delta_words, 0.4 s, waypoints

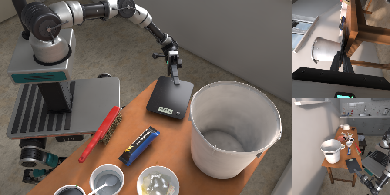R 135 940 851, 7 0 -100, 0 100 0, 14. Camera 951, 0 77 64, 100 1 0

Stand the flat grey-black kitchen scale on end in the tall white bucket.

R up 29 tipaway 0 close 13
